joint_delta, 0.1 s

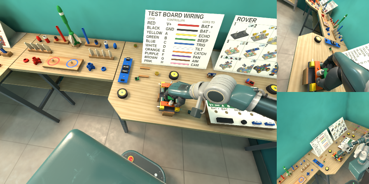R joints 86 44 -104 120 81 -39 -4, 411 17 852, 0 2 -100, 18 98 2, 21, tips 16 22 125, 15 72 125, 6 43 74, -10 41 65, -22 39 59. Torso joints 647. Base. Head 28 58. Camera 114 30 1354, 46 25 -85, 48 -88 0

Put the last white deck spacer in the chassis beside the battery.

R513508510505513488508501t500500500i500500500m500500501r500500500l500500500 B500500500
